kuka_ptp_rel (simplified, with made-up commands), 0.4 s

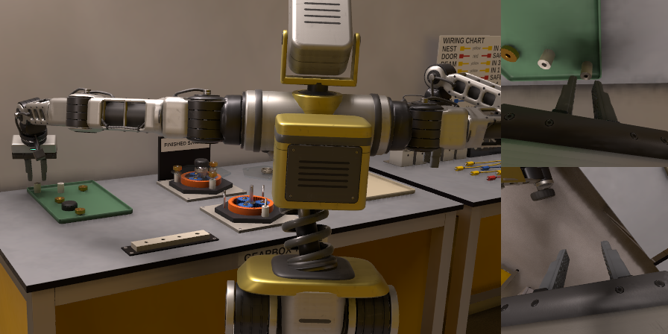R joints 86 82 -69 126 -80 104 -45, 319 -330 1021, 0 0 -100, 100 0 0, 50. L joints 82 69 -93 33 109 -60 -29, 476 693 902, 39 8 -92, -19 98 0, 25. Torso joints 400. Base. Camera -1325 172 1409, 97 -3 -25, -2 -100 4

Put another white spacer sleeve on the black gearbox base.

L: PTP_REL {A1 -2.28, A2 -0.88, A3 0.92, A4 -1.88, A5 1.88, A6 0.78, A7 -1.64}
